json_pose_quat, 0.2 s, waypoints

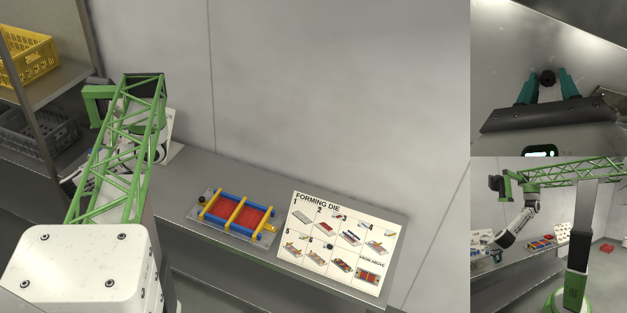R 616 195 18, 0 0 -100, -3 100 0, 42. Base. Camera -844 -316 1475, 76 1 -65, 0 -100 -1
{"arm": {"position": [0.616, 0.195, 0.018], "rotation": [0.001, 0.016, -1.000, 0.000], "gripper": 0.042}, "base": [0.000, 0.000, 0.000]}

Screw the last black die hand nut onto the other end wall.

{"arm": {"position": [0.617, 0.194, 0.017], "rotation": [0.001, 0.015, -1.000, 0.000]}}
